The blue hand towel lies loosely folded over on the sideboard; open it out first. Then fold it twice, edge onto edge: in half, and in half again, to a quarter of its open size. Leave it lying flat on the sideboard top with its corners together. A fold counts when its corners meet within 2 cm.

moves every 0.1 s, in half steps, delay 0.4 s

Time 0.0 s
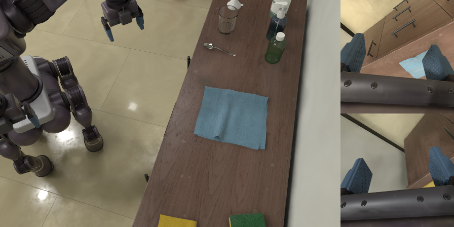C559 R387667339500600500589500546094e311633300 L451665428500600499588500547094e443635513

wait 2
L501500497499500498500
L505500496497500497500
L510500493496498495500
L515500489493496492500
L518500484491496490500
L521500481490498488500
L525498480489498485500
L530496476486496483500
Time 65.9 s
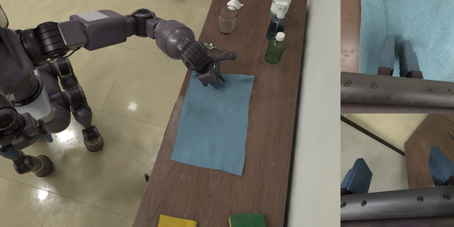C559 R386689339500600500589500546094e326677289 L533721416555582489482499402014e458709487

L506512525503500501538
L505512524
L505512515
hold
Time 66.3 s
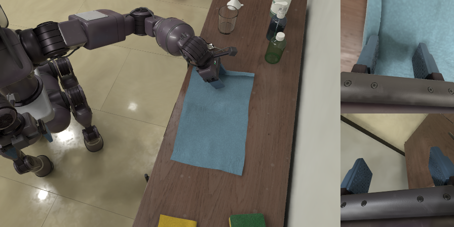C559 R386689339500600500589500546094e326677289 L533721421555583490482500402071e456709489

L502508506
L502502506
L503482503
L500458506503500497500
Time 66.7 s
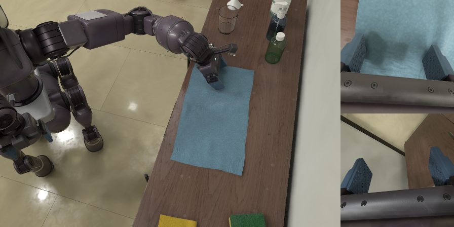C559 R386689339500600500589500546094e326677289 L534721424555583489481499402094e454710490

L484432522501500491500e491494513
L465422542498502486500
L455420558497502482500
L455424558496502480500
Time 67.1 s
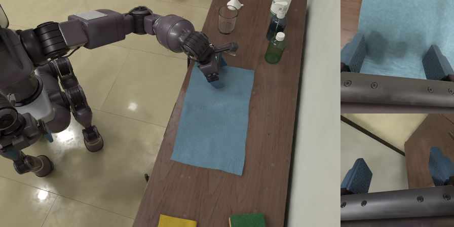C559 R387689339500600500589500546094e326677289 L534718425556583490482501402094e455708491

L472450538
L490482514498500494500
hold
hold
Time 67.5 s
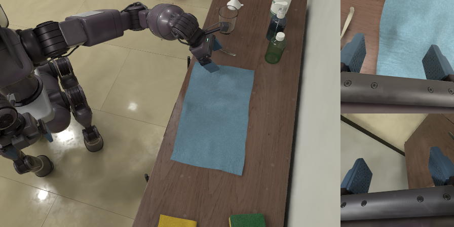C559 R387689339500600500589500546094e325677289 L527703434564576488481501402094e450709496

L504514501500500500460
L509532501499500498460
L511544503499500496460
L511544501
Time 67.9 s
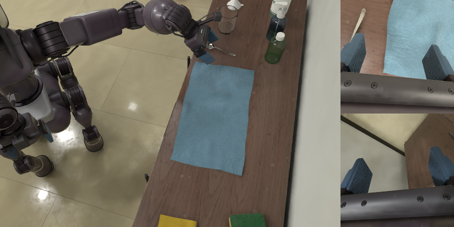C559 R387689339500600500589500546094e326677289 L525699437567573487481500402094e447710499

L511542501499500496461
L511542501
L511544503499498496500
L511540501
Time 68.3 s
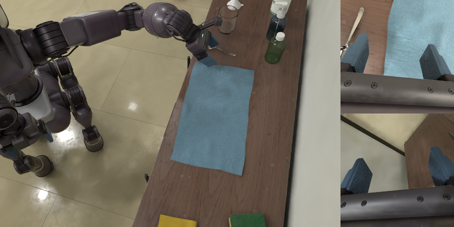C559 R387689339500600500589500546094e325677289 L527706437568572487481500402070e444713500

L506536500
L504530499
L500526500499500498500
L500524500
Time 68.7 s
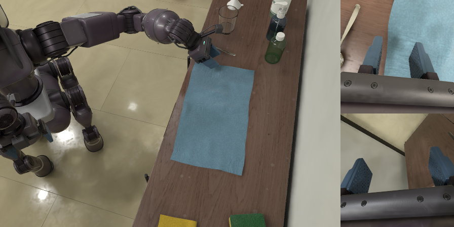C559 R387689339500600500589500546094e325677289 L529715437570570487482500402046e442718500

L500516500
hold
hold
L501508502501500502497
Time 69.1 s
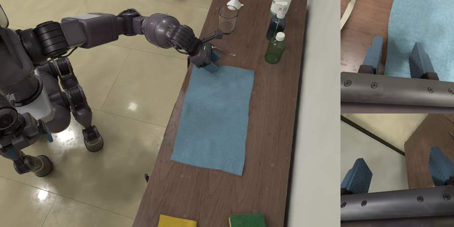C559 R387689339500600500589500546094e325677289 L530720437571570487482500402045e440720500

hold
hold
L501508502503500501497
hold
L503508501503500501497
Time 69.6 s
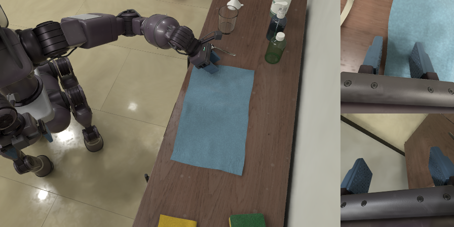C559 R386689339500600500589500546094e325677289 L529721437571569486482499402046e440720500

hold
L503508501501500502497
hold
L501508502503500501497
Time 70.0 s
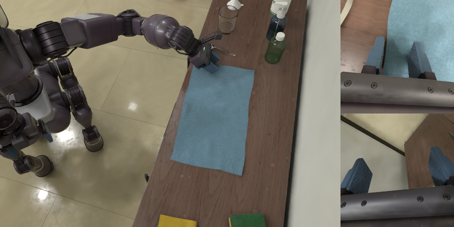C559 R386689339500600500589500546094e325677289 L529721437571569486482499402040e440721500

hold
L501508504503500501497
hold
L503508503501500502497
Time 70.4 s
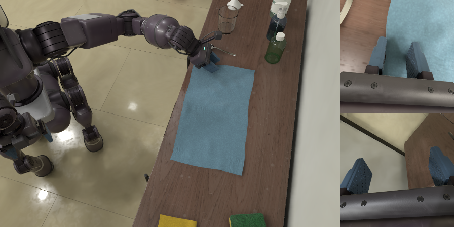C559 R386689339500600500589500546094e325677289 L529721437570570486481498402035e440721500

hold
L503508501502498499497
hold
L501508502503500501497
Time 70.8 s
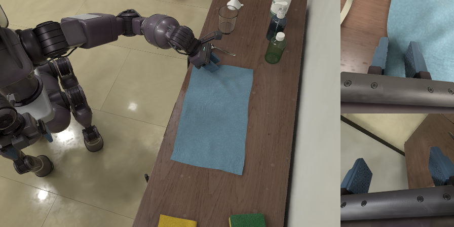C559 R386689339500600500589500546094e325677289 L529721437570570486481499402030e440720500

hold
L503508503501500502497
hold
L501508502501500502497
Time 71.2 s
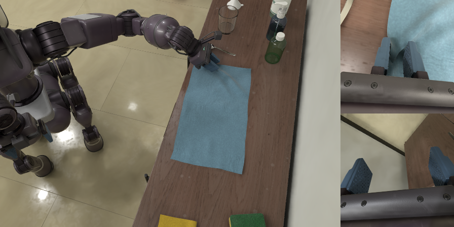C559 R386689339500600500589500546094e325677289 L529721437571569486482499402022e440720500

L501508502
L501508502503500501497
hold
L503508501503500501497
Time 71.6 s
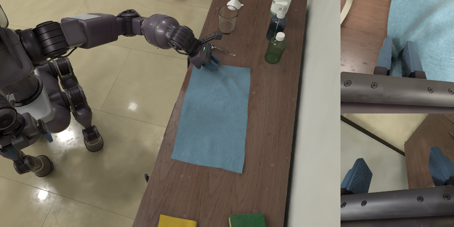C559 R386689339500600500589500546094e325677289 L529721437570570486481499402019e440720500

hold
L501508504501498502497
hold
L501508504500500500497
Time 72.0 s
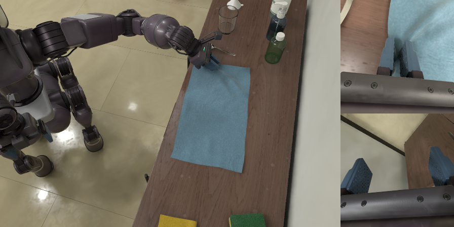C559 R386689339500600500589500546094e325677289 L529721437570570486481499402012e440720500

L503508501
hold
hold
hold
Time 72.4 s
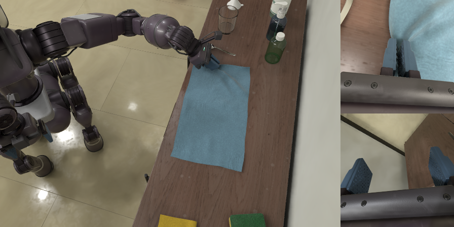C559 R386689339500600500589500546094e325677289 L529721437570570486482499402004e440720500

L498476480516500499500
L491444459530500495500
L487422439537500493500
L484426436540498494500
L484432428540500494500
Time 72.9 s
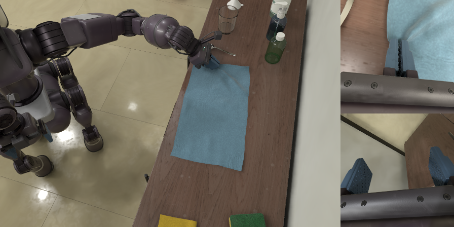C559 R386689339500600500589500546094e325677289 L529721437571569486481499402003e440720500

L482438422538500495500
L480446416538500495500e567394438
L481454410539502496500e564384422
L479466404539502498500e557394407
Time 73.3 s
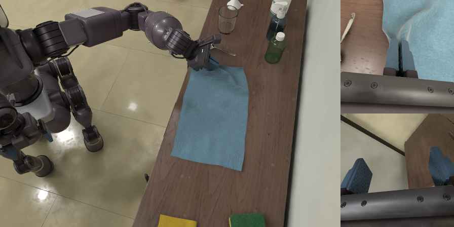C559 R387689339500600500589500546094e326677289 L527706425574567505482527405003e456702492

L478474402537502499500e548404397
L478484402537502499500
L476494403537504499500
L476504403538504501500
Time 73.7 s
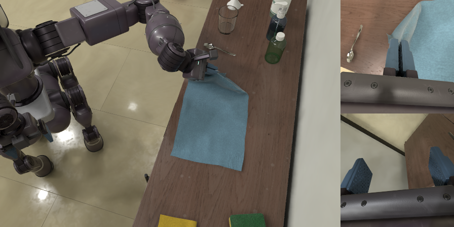C559 R387689339500600500589500546094e326677289 L523697409576562520483549415003e466686482

L479514404538504501500
L479522404538506501500
L477530406537506503500
L478542408531506507500
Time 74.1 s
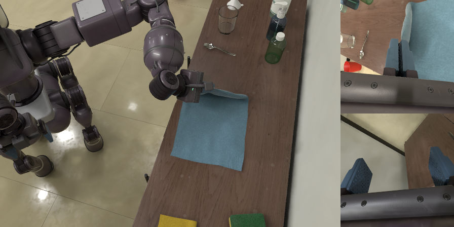C559 R387689339500600500589500546094e326677289 L517693387577552536482573434003e474662452

L479552412524506509500
L483556424518504511500
L485554438514504510500
L488548455507502510500e486520440
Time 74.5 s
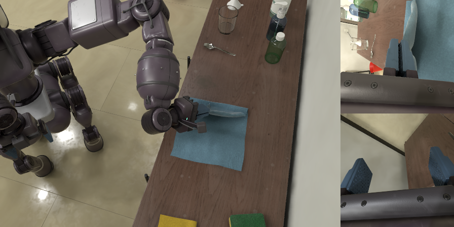C559 R387689339500600500589500546094e326677289 L513699367578542546479588457003e471649423

L492544467503502510500e492524461
L496542474500500508500
L495538476500500508500
L495524485
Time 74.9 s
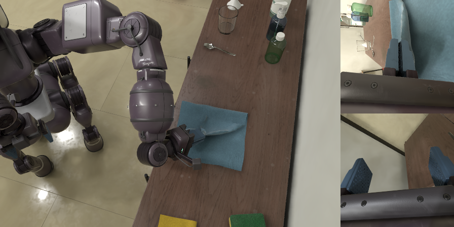C559 R387689339500600500589500546094e326677289 L509710352576541550471591469003e466651404

L498510494
hold
hold
hold
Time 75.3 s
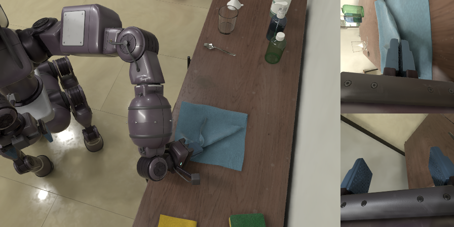C559 R386689339500600500589500546094e325677289 L508717347574545550467589470003e465654398

L500500500500500500530
L500498500
hold
hold
hold
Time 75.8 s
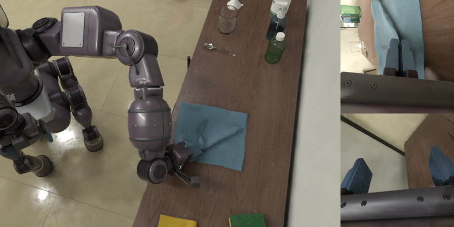C559 R387689339500600500589500546094e325677289 L507719347574545550466589470003e465654398

hold
hold
hold
hold
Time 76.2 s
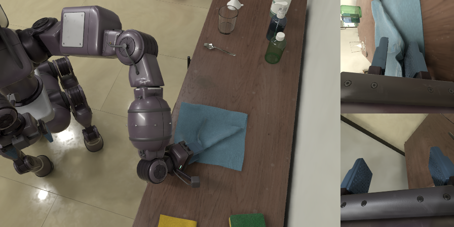C559 R387689339500600500589500546094e325677289 L507718347574545550466589470033e465654398

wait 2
L486492490
L470482476
L465476473496498499500
L477480488489494499500
L494484508480488498500
L505486522474482498500
L511486530470480497500
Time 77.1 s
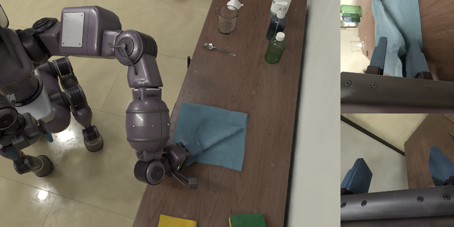C559 R387689339500600500589500546094e326677289 L504716344574545550466589470033e463653395

L514486531467480495500
L514488531469480495500e521504556
L512488532470480497500e520506552
L514490531470480497500
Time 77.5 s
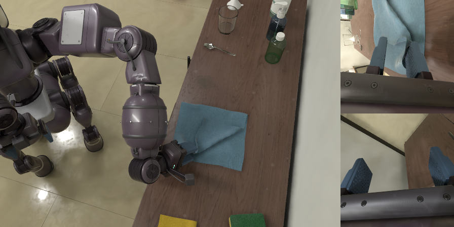C559 R386689339500600500589500546094e325677289 L502713345569552550471584454033e465651401

L514486531469480495500
L512486532469480495500
L513488529470480497500
L513488529470480497500
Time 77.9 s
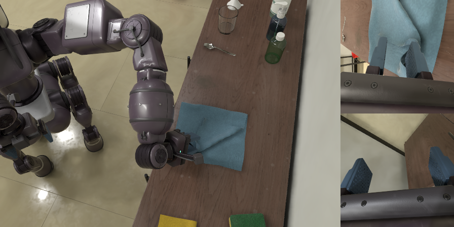C559 R387689339500600500589500546094e326677289 L505710351565560547480573435033e469652410

L513486529470480497500
L513488529469480495500
L513488529469482495500
L513486529470482497500
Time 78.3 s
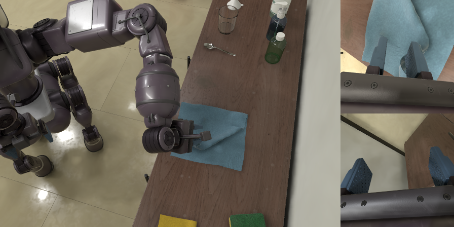C559 R387689339500600500589500546094e326677289 L508707358559569541494555417033e472652423

L515486529470480497500
L515486529470480497500
L513488529469480495500
L513486529469480495500
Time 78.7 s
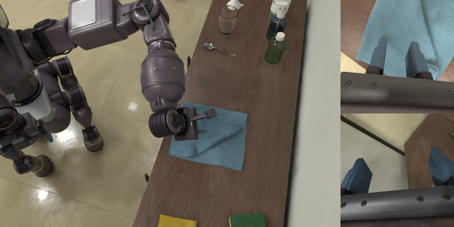C559 R387689339500600500589500546094e325677289 L511704364556576533507535407033e474654435

L515486527470480497500
L510490520479486498500
hold
hold
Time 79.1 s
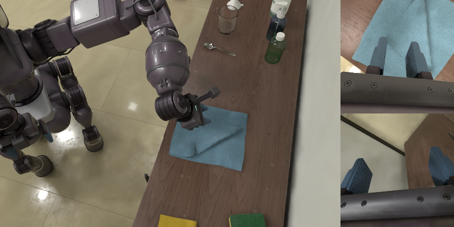C559 R387689339500600500589500546094e326677289 L514702369554581525520516403033e474656443

hold
L507524508500486500503
L514548517499472498500
L517564522499466498500
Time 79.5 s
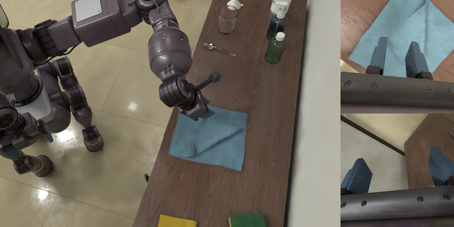C559 R387689339500600500589500546094e326677289 L516699374553583517530501405033e474659450

L517560520500468500500
L512550517500474500500
L508542512500482500500
L504532507500490500500
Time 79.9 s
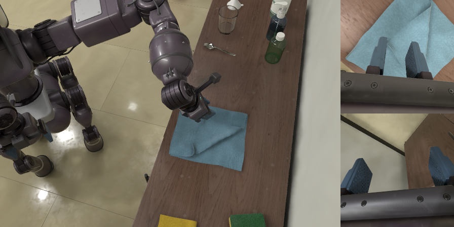C559 R387689339500600500589500546094e326677289 L517706375551583524542501409036e475659448

L501526502
L500522500
L500520500
hold
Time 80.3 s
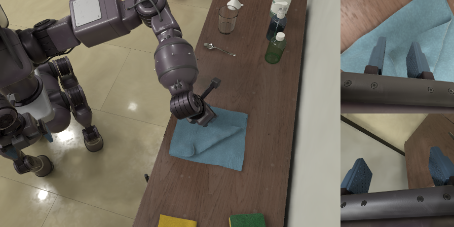C559 R387689339500600500589500546094e326677289 L520715378546583532556501417036e475658445

L500504500
L500500500
hold
L500500500500500500497
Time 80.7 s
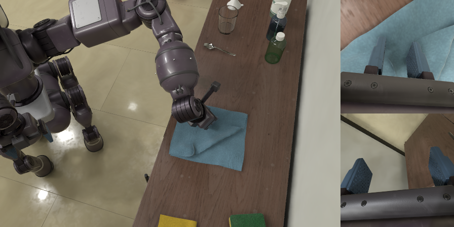C559 R387689339500600500589500546094e326677289 L520721379546583533557501418036e475658443

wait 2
L500500500500500500497
hold
L500500500500500500497
hold
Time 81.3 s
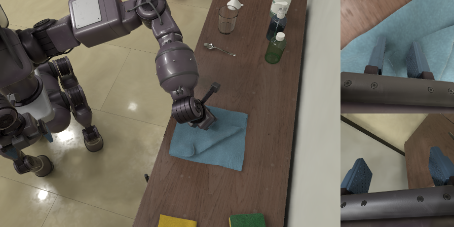C559 R387689339500600500589500546094e326677289 L520721379546583532557501418033e475658443

L500500500500500500497
hold
L500500500500500500497
hold
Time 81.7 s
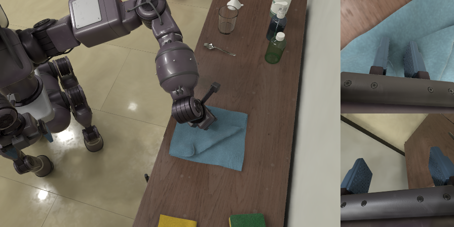C559 R387689339500600500589500546094e326677289 L520721379546583532557501418027e475658443

L500500500500500500497
hold
L500500500500500500497
hold
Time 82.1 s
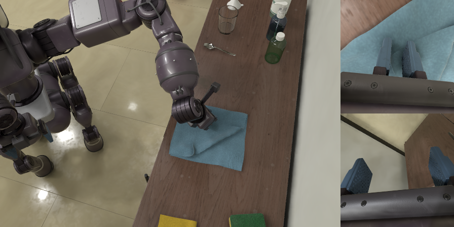C559 R387689339500600500589500546094e326677289 L520721379546583532557501418021e475658443

L500500500500500500497
hold
L500500500500500500497
hold
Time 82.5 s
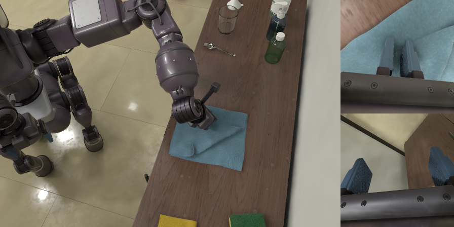C559 R387689339500600500589500546094e326677289 L520721379546583532557501418015e475658443

L500500500500500500497
hold
hold
hold
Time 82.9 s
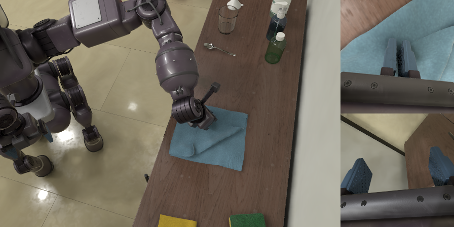C559 R387689339500600500589500546094e326677289 L520721379546583532557501418008e475658443

hold
L504486492
L507474483
L510466478
L511470480
L507482489
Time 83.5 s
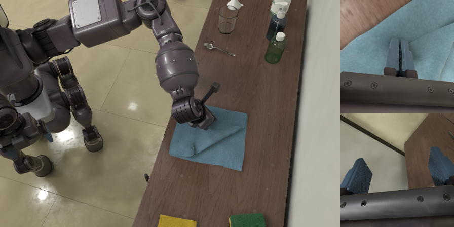C559 R387689339500600500589500546094e325677289 L520720378546583533557501418002e475658443

hold
L500500500
hold
L501498497502502499500
